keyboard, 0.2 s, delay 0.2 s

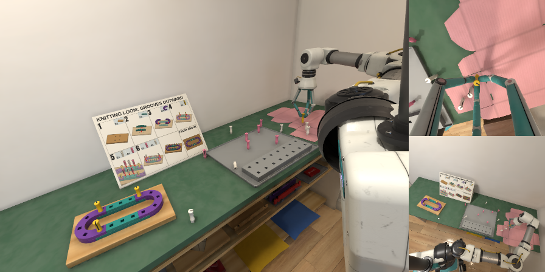R 491 403 957, 0 100 0, 97 0 -25, 7, tips 0 -11 199, 9 5 199, -8 5 199. Base. Camera 1271, -5 44 90, 99 11 0

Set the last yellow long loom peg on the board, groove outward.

> a42 r8 s32 e3 x7
